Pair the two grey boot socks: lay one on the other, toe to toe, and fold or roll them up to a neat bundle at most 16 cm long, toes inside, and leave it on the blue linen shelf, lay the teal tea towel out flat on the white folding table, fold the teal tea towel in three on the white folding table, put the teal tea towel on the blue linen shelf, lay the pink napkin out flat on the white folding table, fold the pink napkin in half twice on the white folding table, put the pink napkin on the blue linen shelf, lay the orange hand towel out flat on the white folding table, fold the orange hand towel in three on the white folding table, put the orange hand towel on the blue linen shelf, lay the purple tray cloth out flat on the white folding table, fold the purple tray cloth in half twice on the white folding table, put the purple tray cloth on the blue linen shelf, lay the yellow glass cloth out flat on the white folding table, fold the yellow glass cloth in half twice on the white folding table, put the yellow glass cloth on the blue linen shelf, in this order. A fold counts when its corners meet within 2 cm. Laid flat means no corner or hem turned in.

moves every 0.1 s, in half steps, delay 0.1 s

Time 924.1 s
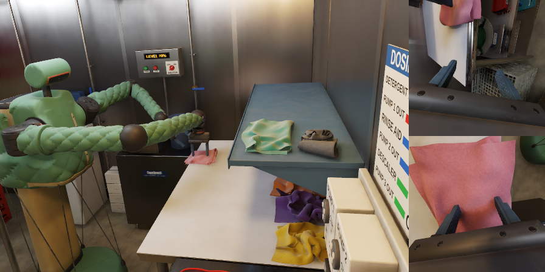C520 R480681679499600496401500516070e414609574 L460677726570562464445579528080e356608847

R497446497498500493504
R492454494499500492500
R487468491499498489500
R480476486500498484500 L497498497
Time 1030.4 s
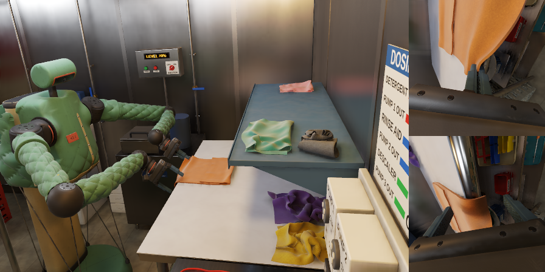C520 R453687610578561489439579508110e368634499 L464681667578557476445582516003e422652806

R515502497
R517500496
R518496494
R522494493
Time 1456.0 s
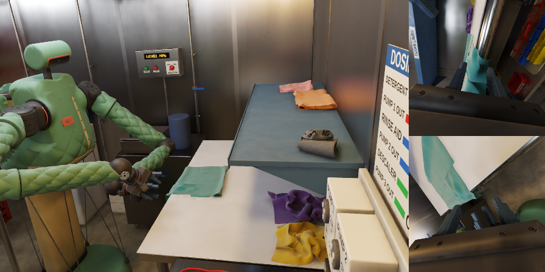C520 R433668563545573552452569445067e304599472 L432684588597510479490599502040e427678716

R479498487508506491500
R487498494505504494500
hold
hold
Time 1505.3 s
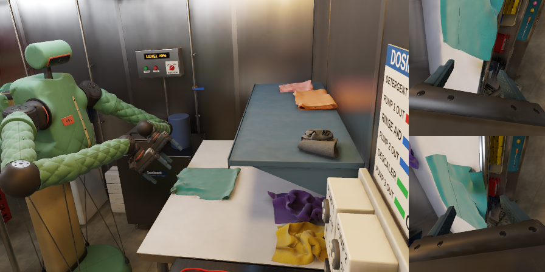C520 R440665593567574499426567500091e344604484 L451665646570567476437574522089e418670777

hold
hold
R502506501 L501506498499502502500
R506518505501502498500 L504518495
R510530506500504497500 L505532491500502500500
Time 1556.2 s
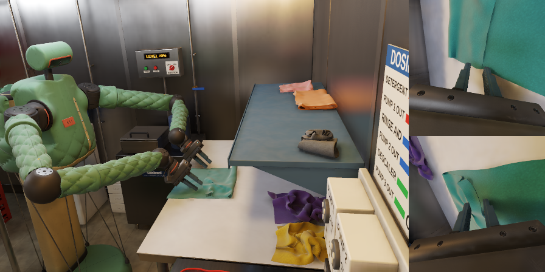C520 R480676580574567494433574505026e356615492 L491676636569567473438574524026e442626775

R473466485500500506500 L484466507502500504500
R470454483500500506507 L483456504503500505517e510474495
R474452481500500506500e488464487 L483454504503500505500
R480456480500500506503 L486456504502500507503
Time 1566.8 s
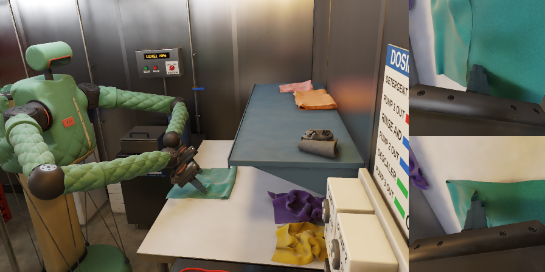C520 R486679575566574492426567509000e359613494 L481680623561574472433567531000e446628764

hold
R498500499
R497500497
R497500495
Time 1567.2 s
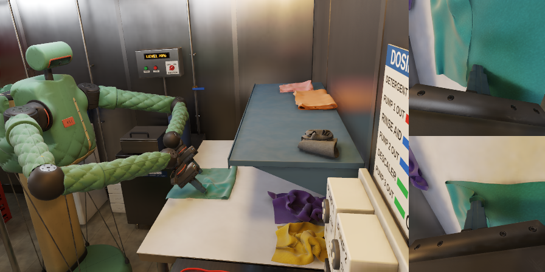C520 R486679574566574492426567509000e359613494 L481680623561574472432567531000e446628764

R495500493 L499506502
R495500493
R495498493
R495498493
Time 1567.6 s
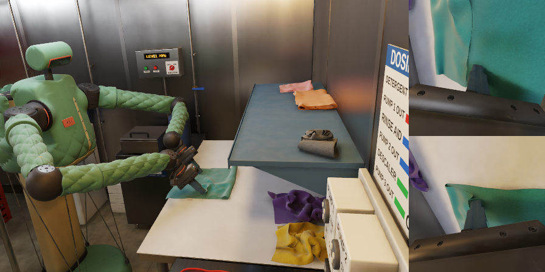C520 R485680572566574492426567509000e358613493 L481680623561574472433567531000e446628764

R494500492
R494500492
R495500493
R495500493
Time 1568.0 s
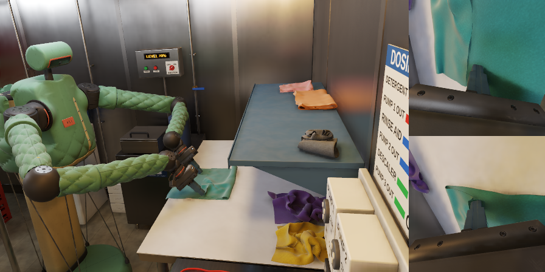C520 R484680571566574492426567509000e356613492 L481680623561574472433567531000e446628764

R495500493
R497500495
R498500496
hold
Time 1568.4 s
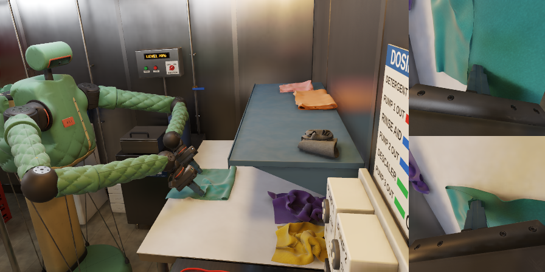C520 R484680569566574492426567509000e355613491 L481680623561574472433567531000e446628764

hold
hold
R497494500
R496490499
R494482500
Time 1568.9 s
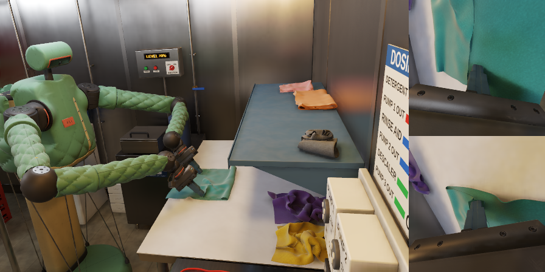C520 R484680569566574492426567509000e355613491 L481680623561574472433567531000e446628764

R493476502
R492472501 L499504502
R491472498
R487472500
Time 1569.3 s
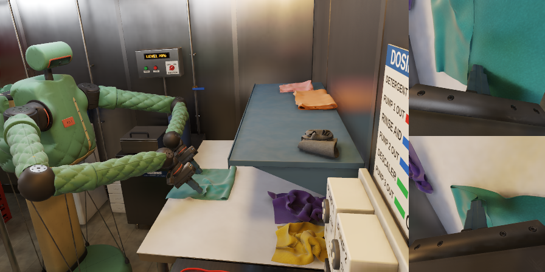C520 R482675569566574492426567509000e354611490 L481680623561574472432567531000e446628764

R480470504 L499506502
R468466510501500498500
R458466512500500497500
R457470513500498497500e485490490
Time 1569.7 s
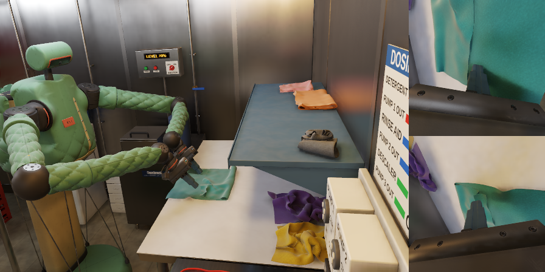C520 R477669569567574492427567509000e351609488 L481680623561574472433567531000e446628764

R461474512500498497500
R468478510500500497500
R478484507
R489492504
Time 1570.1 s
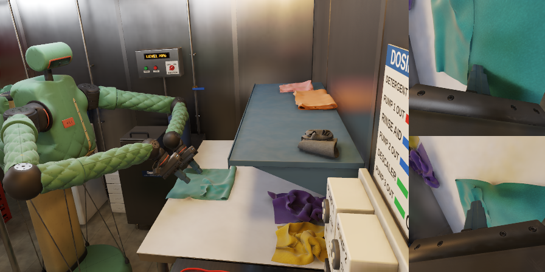C520 R470664571569572492428569508000e346607485 L481680623561574472433567531000e446628764

hold
hold
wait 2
R507500501
R520504498
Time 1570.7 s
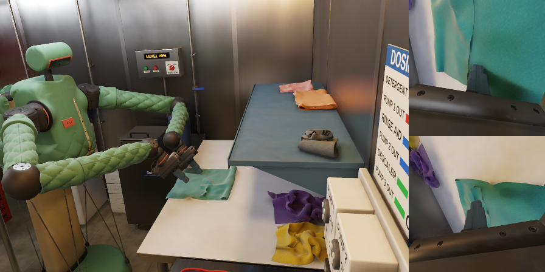C520 R469664571568572492428569508000e345607485 L481680623561574472433567531000e446628764

R533512499
R541520498
R542524497499500502500
R537522497e533508520
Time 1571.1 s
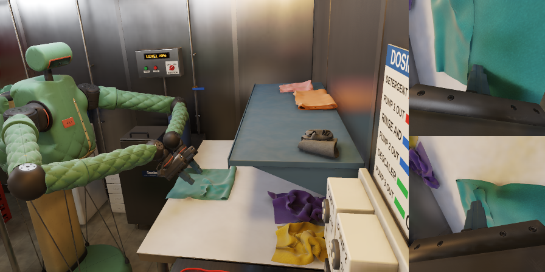C520 R476667571568573492428569508000e349609487 L481680623561574472433567531000e446628764

R530522502502500501500
R523524504502500501500
R517526504
R516522503499500502500 L499504502
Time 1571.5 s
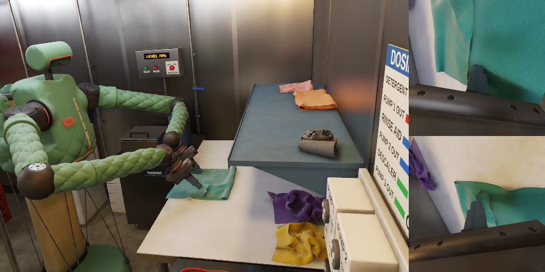C520 R483673570567574492427568509000e354610490 L481680623561574472433567531000e446628764

R512518502
R507512504 L499506502
hold
hold
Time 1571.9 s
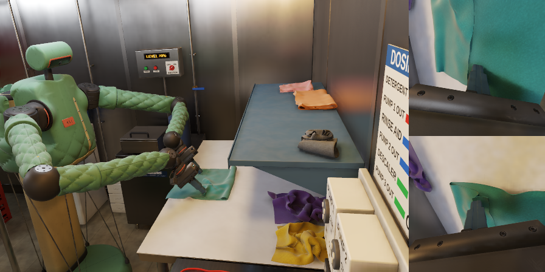C520 R486677571567574492426567508000e357613492 L481680623561574472432567531000e446628764

hold
R499498502
R499500502
R499500502
R499500502
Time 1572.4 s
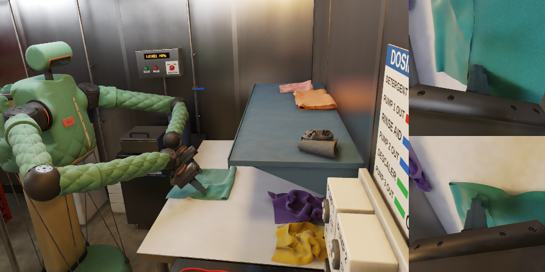C520 R486678571567574492426567508000e357613492 L481680623561574472433567531000e446628764

R499500502
hold
R499500502
R497500500
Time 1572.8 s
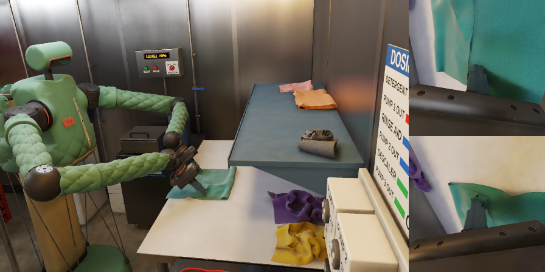C520 R486678571567574492426567508000e357613493 L481680623561574472433567531000e446628764

R497500497
R497500497
R495500496
R495498493
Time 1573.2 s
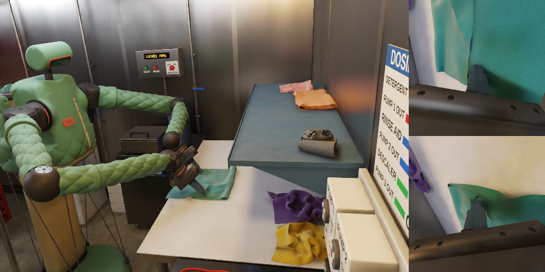C520 R486679570567574492426567508000e357613492 L481680623561574472433567531000e446628764

R495498493
R495500493
R495500493
R495500493
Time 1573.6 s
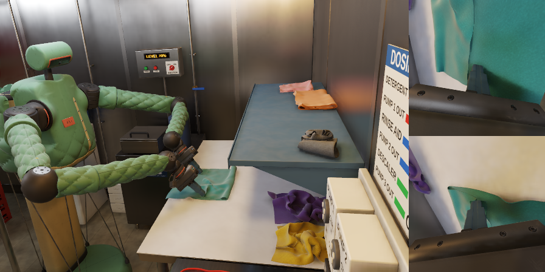C520 R485679568567574492426567508000e355614491 L481680623561574472433567531000e446628764

R495500493
R494500495
R494500495
R495500496
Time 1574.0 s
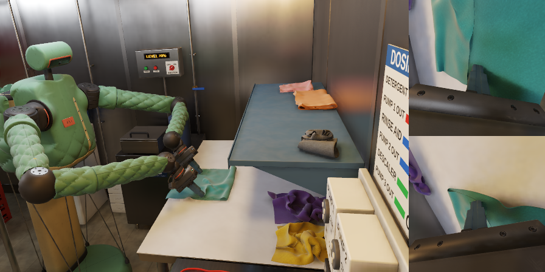C520 R484680567567574492426567508000e354614491 L481680623561574472433567531000e446628764

R498500496
R498500496
hold
hold
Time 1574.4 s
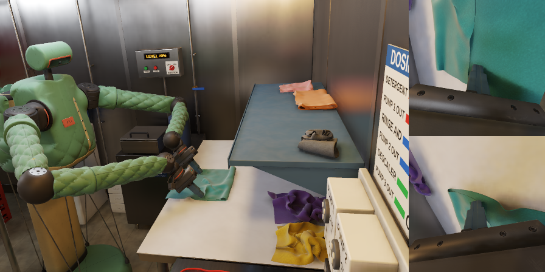C520 R484680566567574492427567508000e353614490 L481680623561574472433567531000e446628764

hold
R497494500 L499502502
R496490499 L497496500
R496482499 L496488502
R493476499 L496480505
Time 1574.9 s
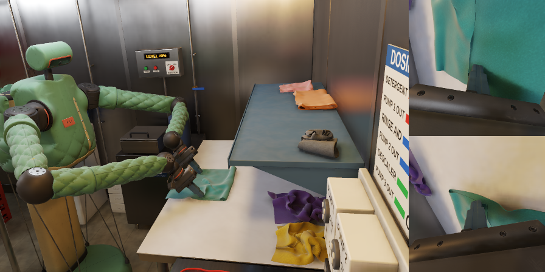C520 R484679566567574492426567508000e352613490 L481680623560575472432567531000e446628764

R492472501 L496474505
R487470502500500500514 L495472503500500500514
R483468504500500500507 L493470505500500500507
R476468506500500500515 L489468509500498500515
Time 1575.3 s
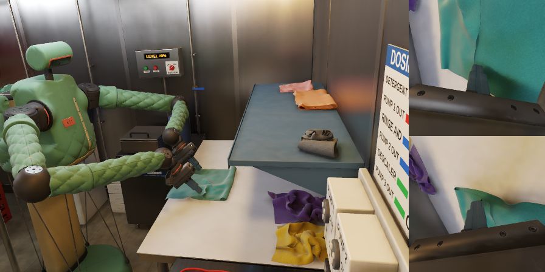C520 R482673565567574492426567508004e351611489 L481675624560575472432567531000e446626765

R465466510 L484464515498496499500
R456464512500500497524 L482460521500496497524
R446464514e481488489 L478462526500494497500
R440468518500500497512 L474468530500494497512
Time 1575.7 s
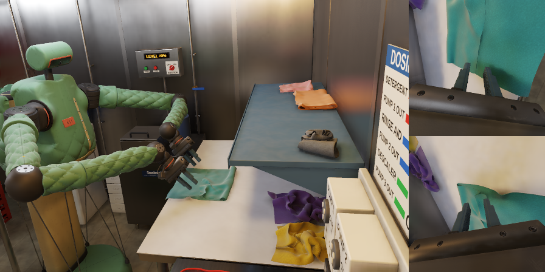C520 R474666567568573492427568508028e346609486 L477667627562574474432567529028e446623767

R440476518 L474476530498494499500
R440486518500500500512 L473484529497494497512e494494516
R442494516 L468492528
R440498518500500500513 L461496527500496497513
